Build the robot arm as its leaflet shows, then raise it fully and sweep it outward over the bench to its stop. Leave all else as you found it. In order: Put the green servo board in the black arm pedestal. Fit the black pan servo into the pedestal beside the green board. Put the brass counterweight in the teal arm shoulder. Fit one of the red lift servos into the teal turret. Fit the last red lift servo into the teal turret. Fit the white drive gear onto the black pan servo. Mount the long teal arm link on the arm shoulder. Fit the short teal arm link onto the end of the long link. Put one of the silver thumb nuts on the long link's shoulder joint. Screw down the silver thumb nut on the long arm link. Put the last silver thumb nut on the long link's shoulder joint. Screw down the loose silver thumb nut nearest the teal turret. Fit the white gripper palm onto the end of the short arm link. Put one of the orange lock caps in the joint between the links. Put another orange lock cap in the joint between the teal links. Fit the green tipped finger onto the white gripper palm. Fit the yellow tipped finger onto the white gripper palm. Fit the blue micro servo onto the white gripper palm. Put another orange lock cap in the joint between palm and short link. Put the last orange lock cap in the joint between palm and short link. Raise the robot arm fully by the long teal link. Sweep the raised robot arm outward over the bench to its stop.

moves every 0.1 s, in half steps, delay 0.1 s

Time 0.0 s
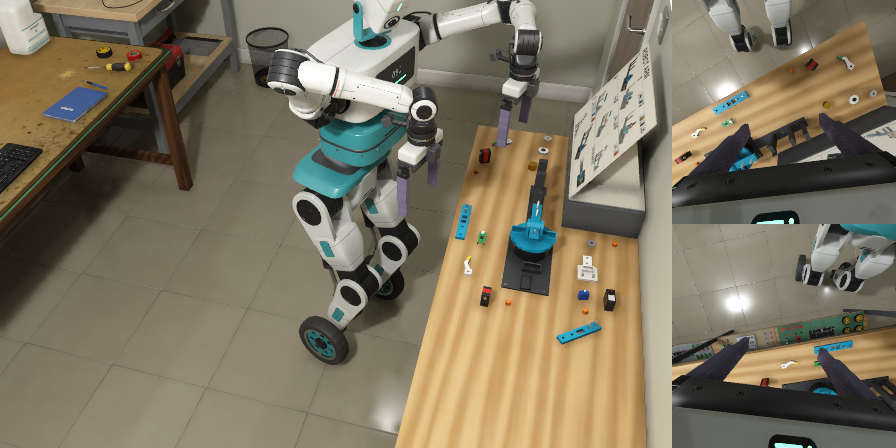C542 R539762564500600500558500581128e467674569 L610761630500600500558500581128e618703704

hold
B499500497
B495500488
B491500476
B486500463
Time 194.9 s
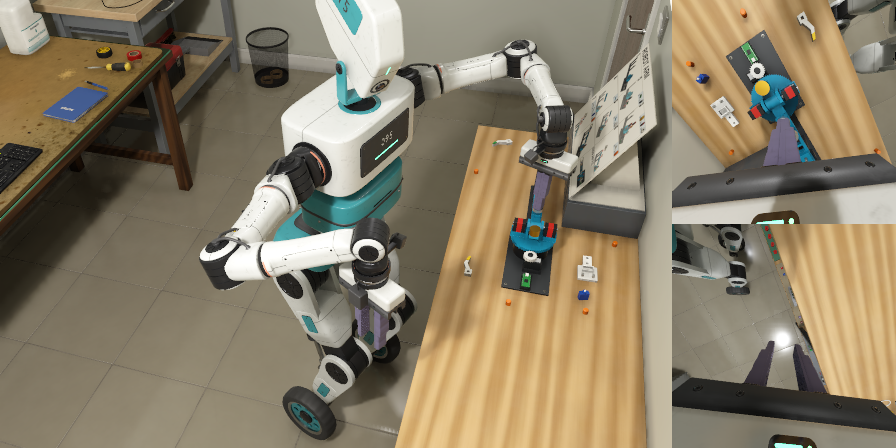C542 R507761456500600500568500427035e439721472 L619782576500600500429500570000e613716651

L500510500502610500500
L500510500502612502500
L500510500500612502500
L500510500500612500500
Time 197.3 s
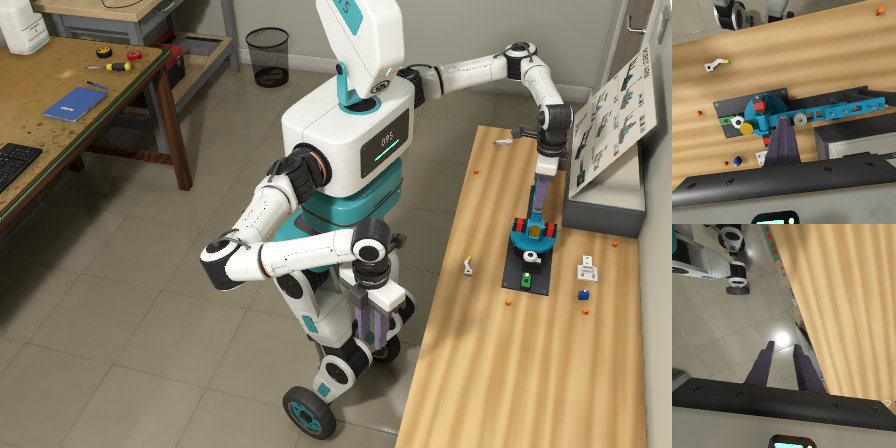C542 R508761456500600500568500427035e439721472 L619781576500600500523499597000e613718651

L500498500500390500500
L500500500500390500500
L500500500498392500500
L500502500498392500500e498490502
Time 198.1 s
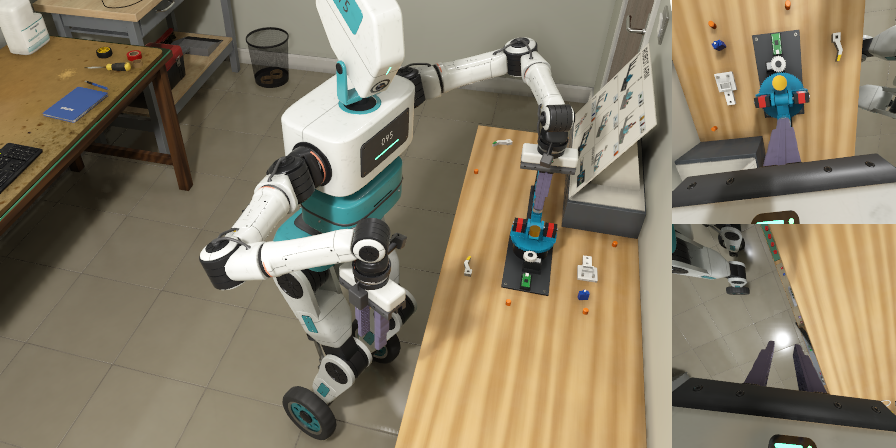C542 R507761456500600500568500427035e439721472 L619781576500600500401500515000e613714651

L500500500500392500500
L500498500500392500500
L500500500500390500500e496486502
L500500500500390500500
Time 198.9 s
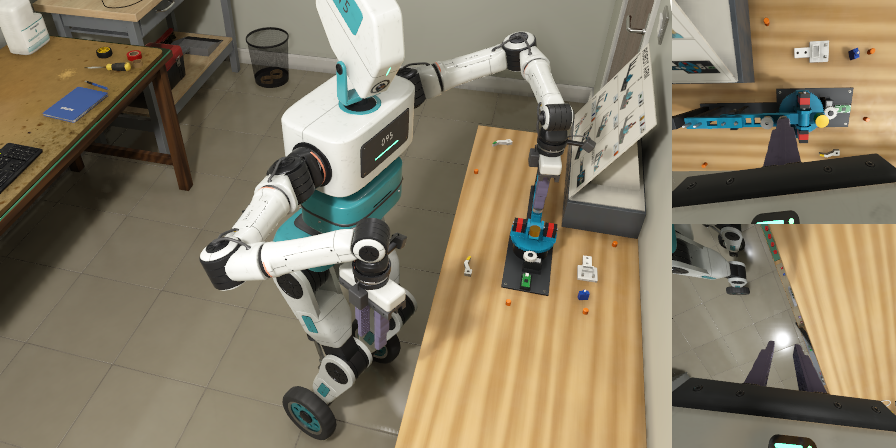C542 R507761456500600500568500427035e439721472 L619781576500600500494500400000e612711651

L500500500500390500500e496484500
L500500500500390500500
L500500500500390500500
L500502500500394500500
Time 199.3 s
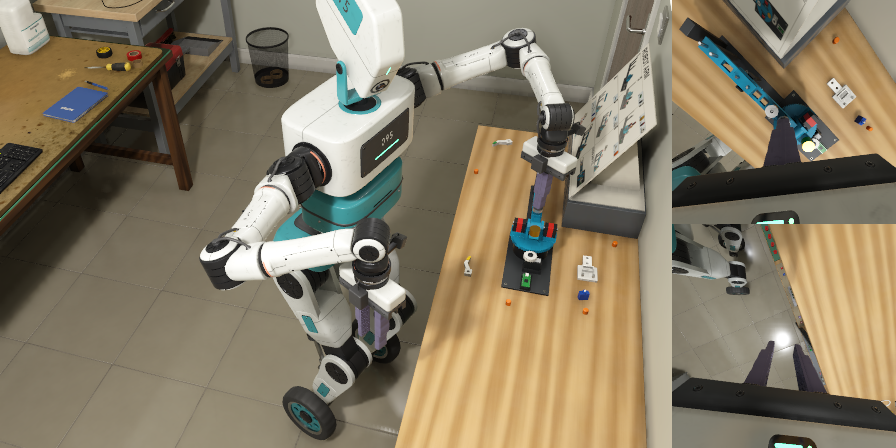C542 R507761456500600500568500427035e439721472 L619781576500600500570500428000e611708651

L500502500500414500500
L500502500500438500500
L500506500500468500500
L498510500500490500500
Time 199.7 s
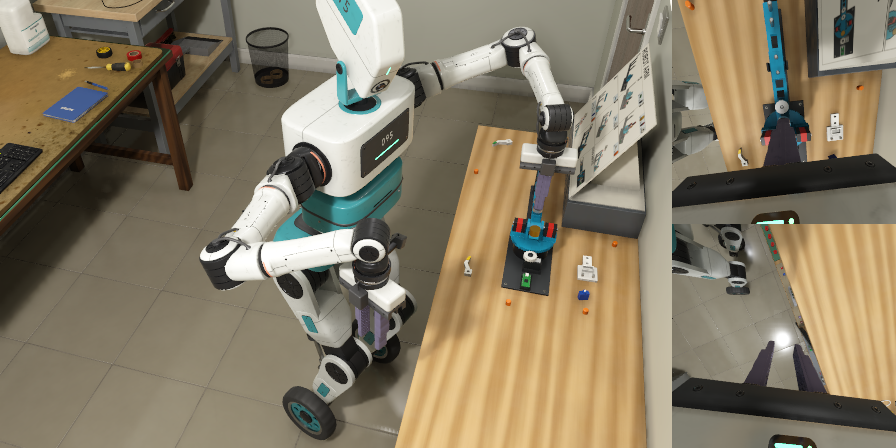C542 R507761456500600500568500427035e439721472 L619781576501600500598499478000e611707651

L498510500
L498508500
L498510500
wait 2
L500510500500530502500e500500500
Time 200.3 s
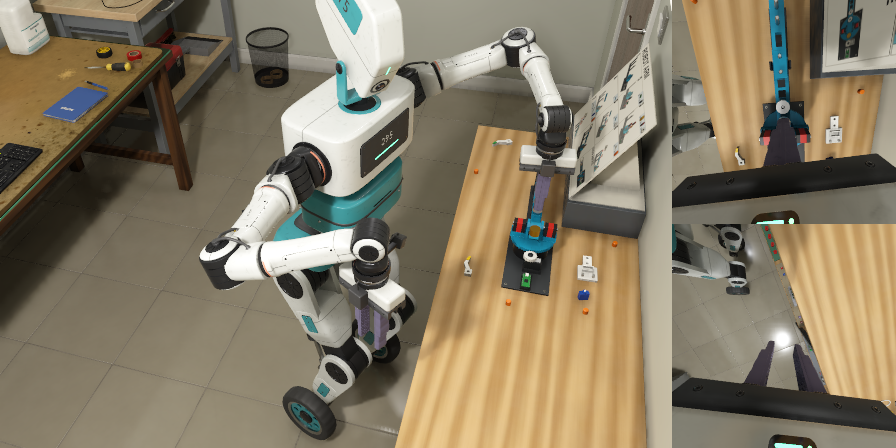C542 R507761456500600500568500427035e439721472 L619782576501600500598499480000e611707651

L500510500500564502500
L500510500500588500500
L500510500500602500500
L500510500500610500500
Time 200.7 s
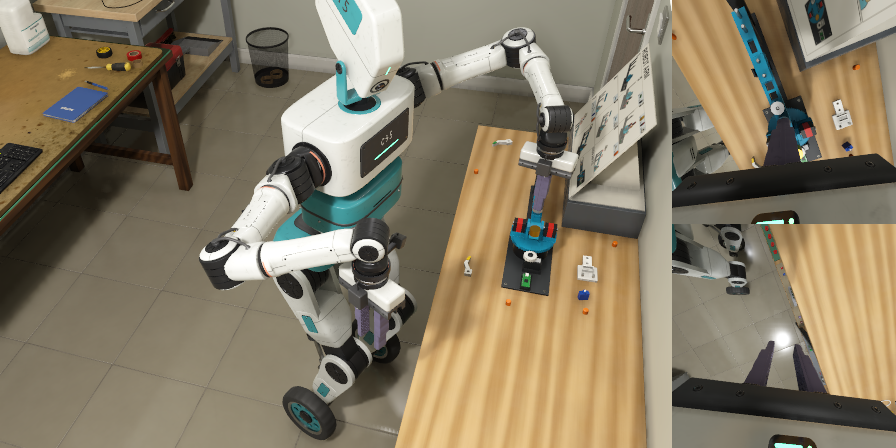C542 R507761456500600500568500427035e439721472 L619782576500600500582500443000e611708651

L500510500500612500500
L500510500500612500500e502510502
L500510500500612500500e502508500
L500510500500612500500e502510500
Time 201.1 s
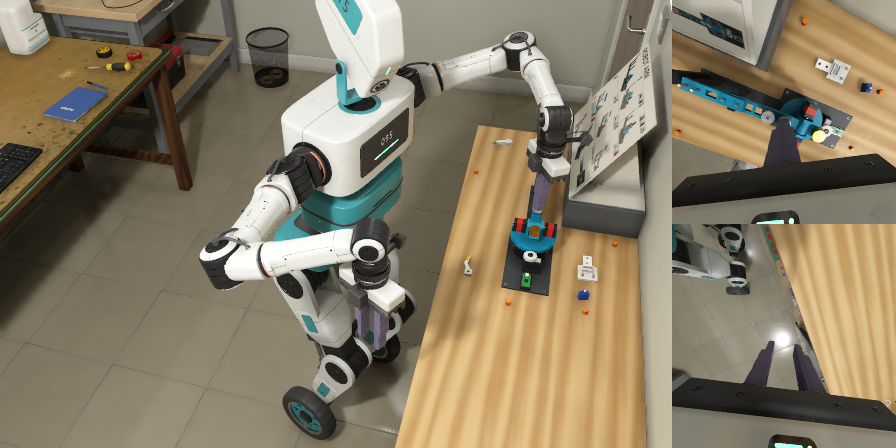C542 R507761456500600500568500427035e439721472 L619782576500600500515500401000e612710651

L500510500500612502500e502512502
L500510500500612502500e502510502
L500510500500612500500
L500510500500612500500
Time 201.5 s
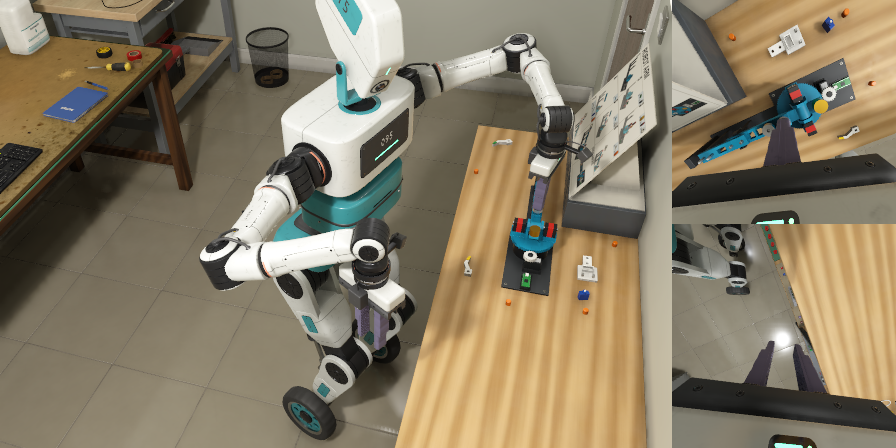C542 R507761456500600500568500427035e439721472 L619782576500600500437500422000e612712651

L500510500500612502500
L500512500500612502500
L500512500500612500500e502508500
L500510500500612500500e502508498
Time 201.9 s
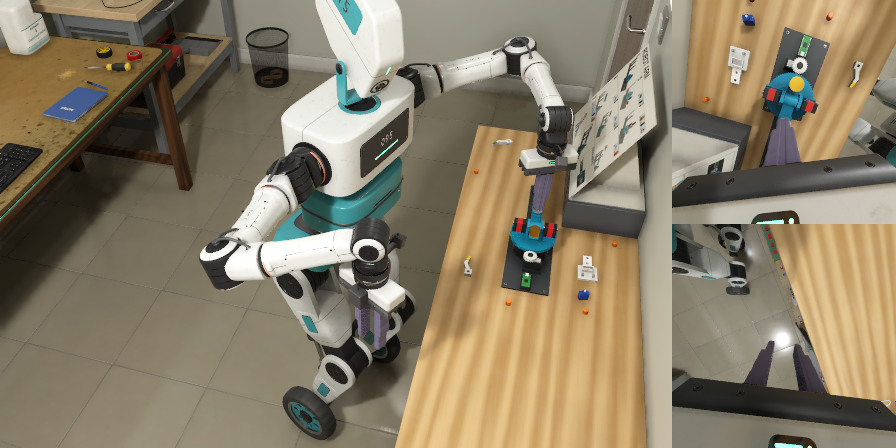C542 R507761456500600500568499427035e439721472 L619782576500600500400500494000e613714651

L500510498500612502500e502508498
L500510498500612502500e502508498
L498510498500612500500
L498510498500612500500
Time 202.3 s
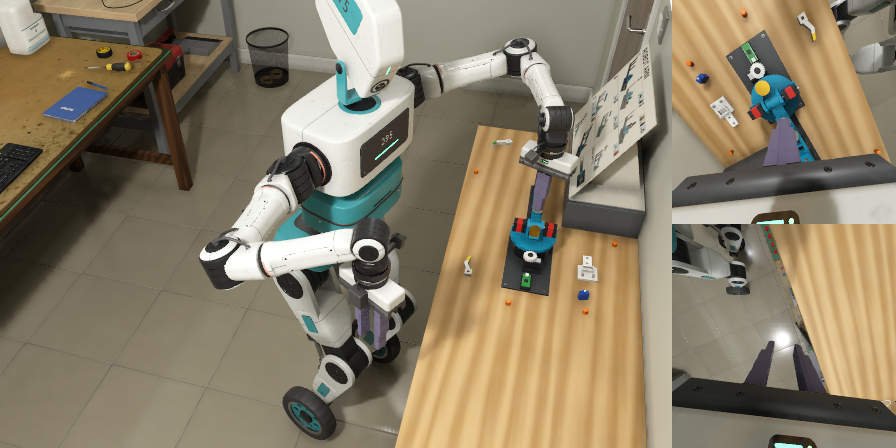C542 R507761456500600500568500427035e439721472 L619782576500600500428500570000e613715651

L498510500500612500500
L500510500502612500500
L500510500502612502500e502508496
L500510500500610502500e500504502
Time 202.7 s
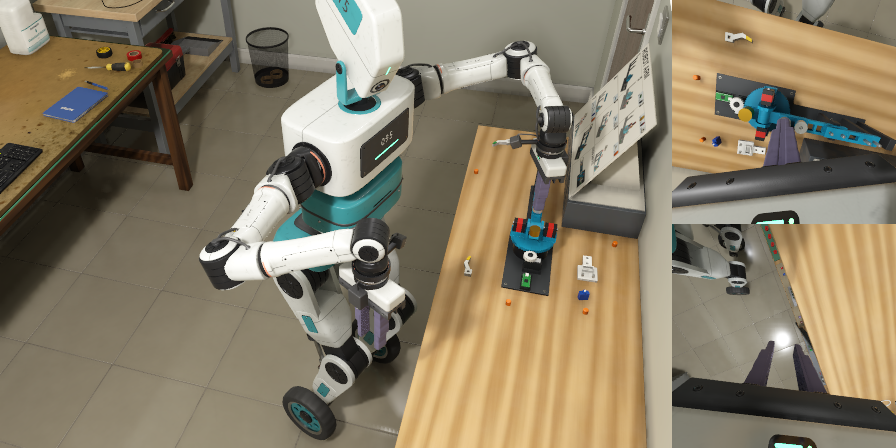C542 R507761456500600500568500427035e439721472 L619782576501600500503500600000e613717651

L500510502500610500500e500506502
L500510502500612500500e500506504
L502510502502608500500
L502510502500588500500
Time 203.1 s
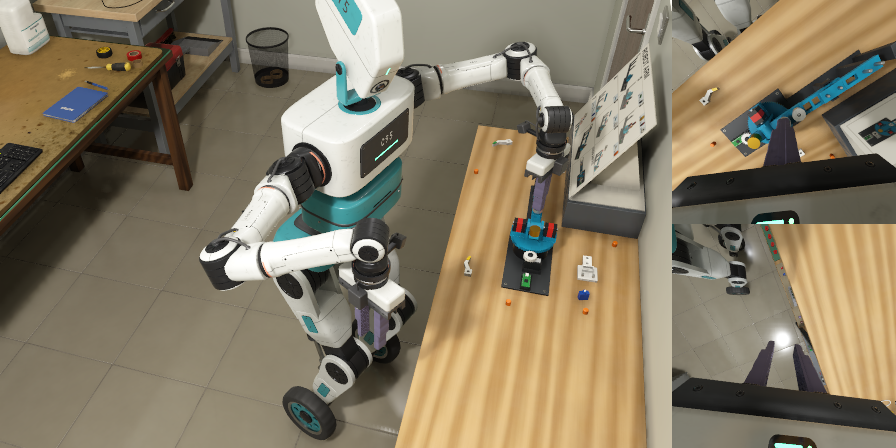C542 R507761456500600500568500427035e439721472 L619782576500600500576500565000e613718651

L502510502500564500500
L502510502500536500500
hold
hold
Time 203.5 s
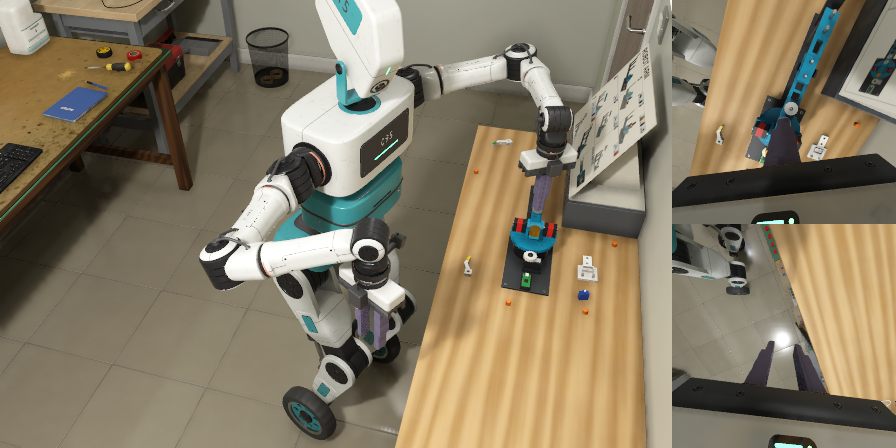C542 R507761456500600500568499427035e439721472 L619782577500600500597500522000e614719651

L502502500
L502496500500496500500
L502494500500472500500
L500494500500444498500
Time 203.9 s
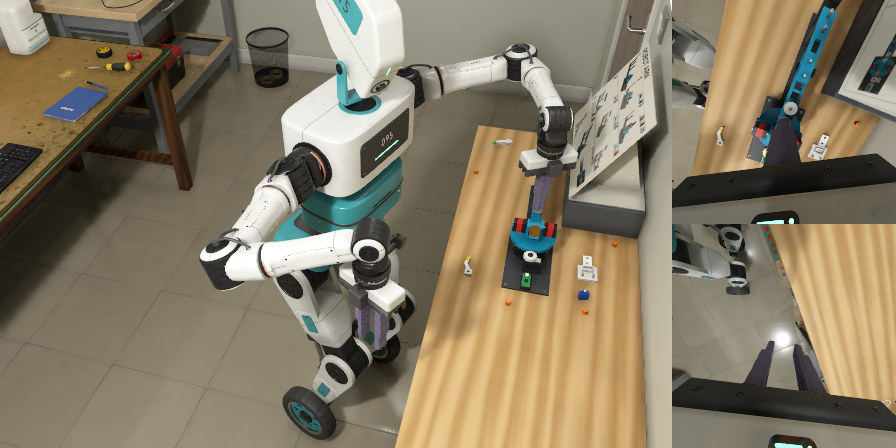C542 R508761456500600500568500427035e439721472 L619782576500600500597500523000e614719651

L500498500500420498500
L500500500500404500500e498490502
L500500500500396502500
L500500500500394500500
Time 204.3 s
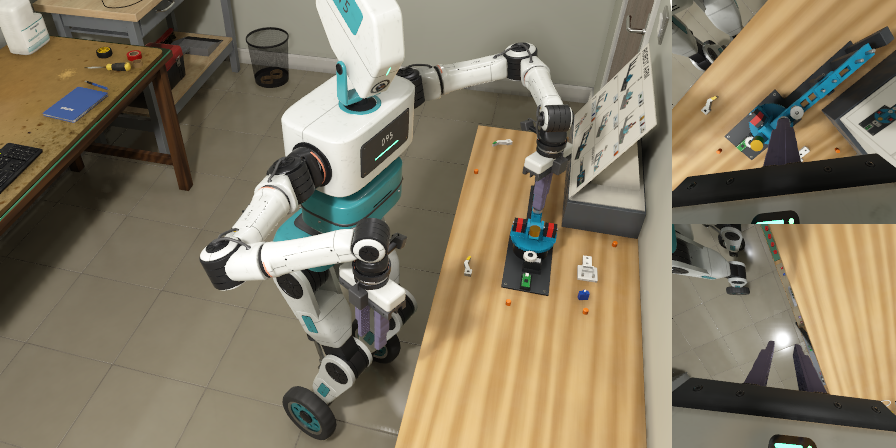C542 R507761456500600500568500427035e439721472 L619781576501600500570500571000e613717651

L500500500500394500500
L500500500500394500500e498490502
L500500500500394500500
L500500500500396500500
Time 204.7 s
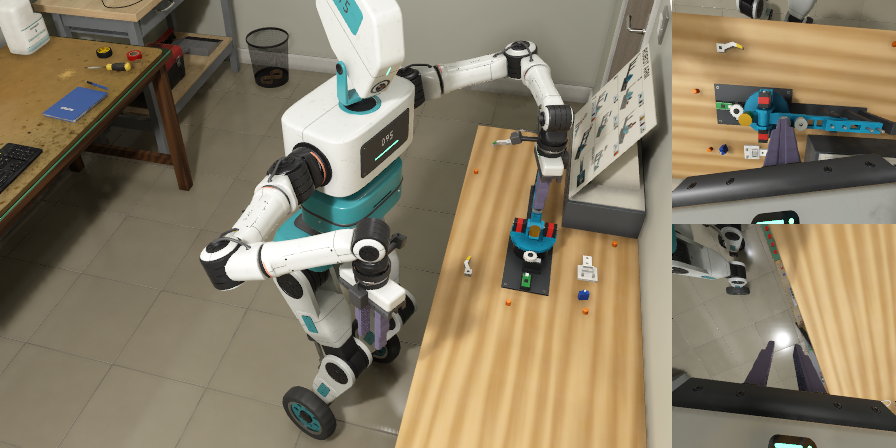C542 R508761456500600500568500427035e439721472 L619781576500600500497500600000e613716651

L500502500500396500500
L500500500500394500500e498492502
L500500500498394500500
L500500500498396500500
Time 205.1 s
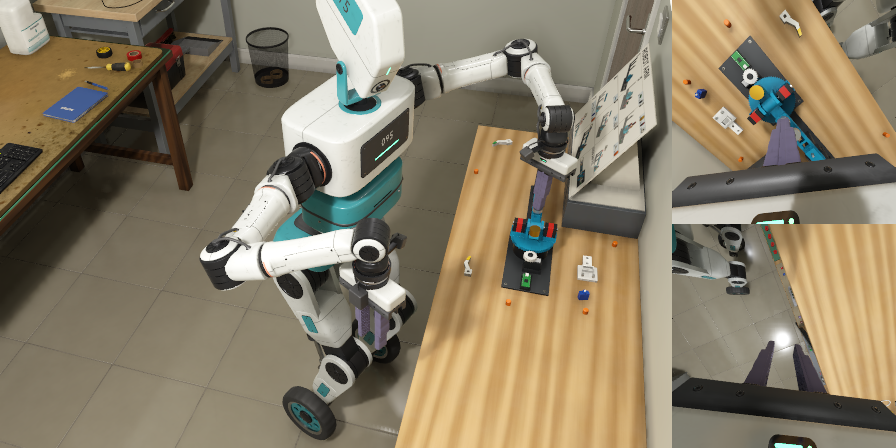C542 R508761456500600500568500427035e439721472 L619781576500600501427499568000e613715651

L500500500500396500500e498490500
L500500500500398500500
L500500498500416500500
L500502500500440500500
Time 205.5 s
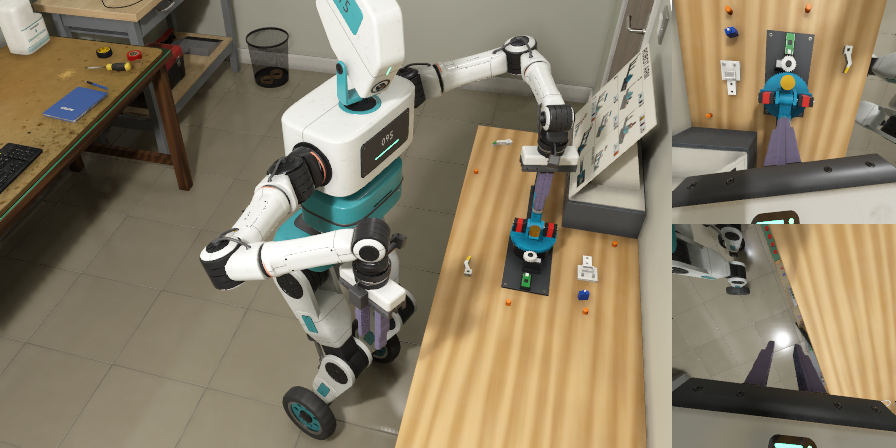C542 R508761456500600500568500427035e439721472 L619781576500600500400500496000e613713651

L500500500500468500500
hold
hold
L500500500500500500531
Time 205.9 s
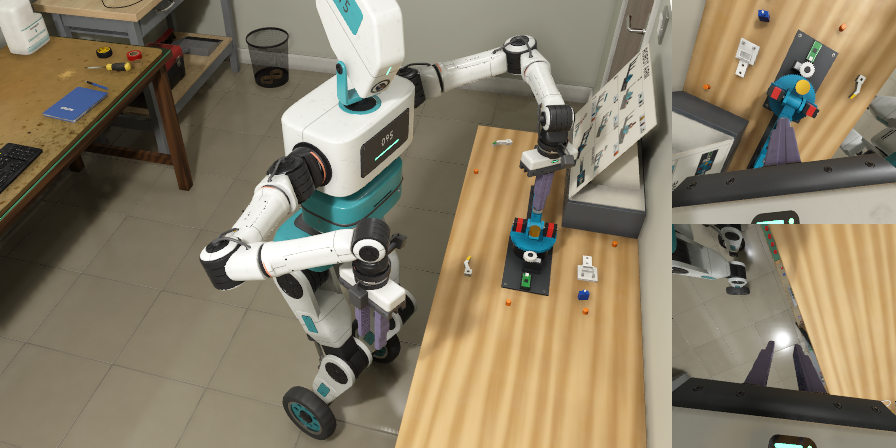C542 R507761456500600500568500427035e439721472 L619781576500600500405500468000e613713651

hold
hold
hold
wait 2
L500502500
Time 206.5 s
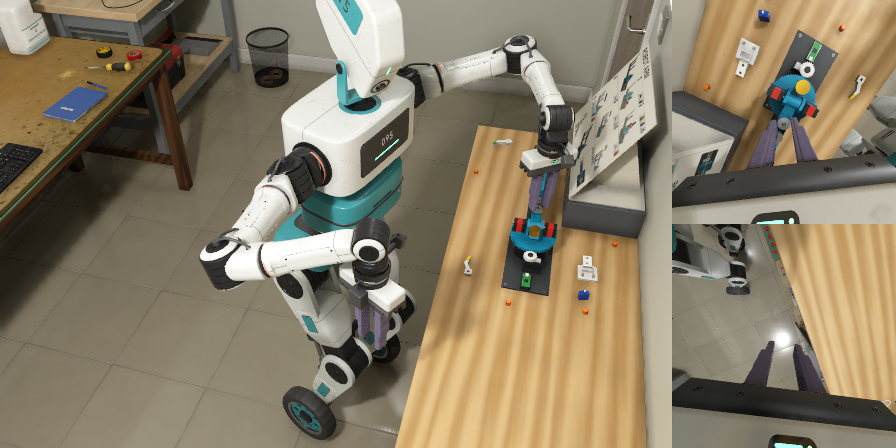C542 R507761456500600500568500427035e439721472 L619781576500600500405500468031e613713651

L500510500
L500516500
L500516500
L500510500
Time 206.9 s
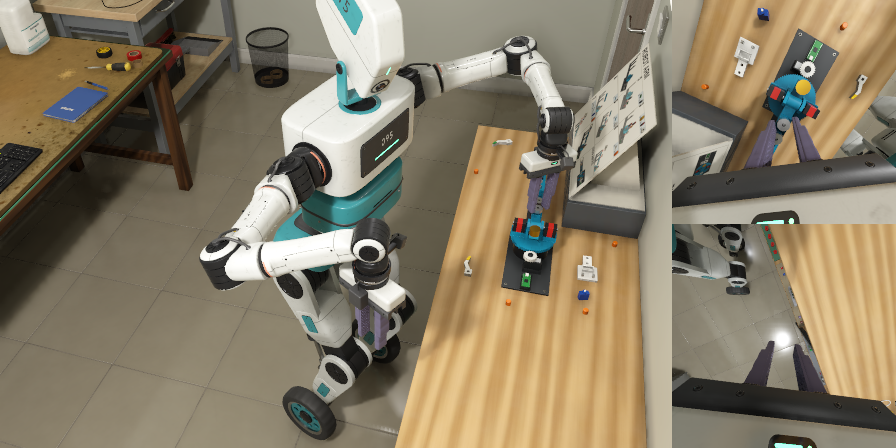C542 R507761456500600500568500427035e439721472 L619783576500600500405500468031e613714651

hold
L500502500
hold
hold
L500500500500500500469
